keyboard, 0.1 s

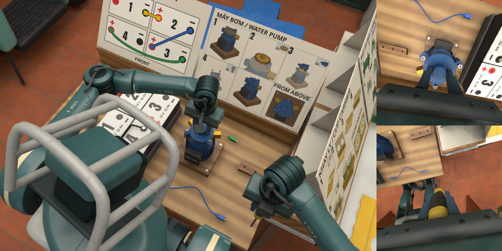R 205 836 279, 0 100 0, 89 0 -47, 29. L 77 984 594, 0 100 0, -89 0 46, 34. Base. Camera 1163, 3 85 52, 100 -3 0

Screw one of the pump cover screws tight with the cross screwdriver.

R> x29 L> x34
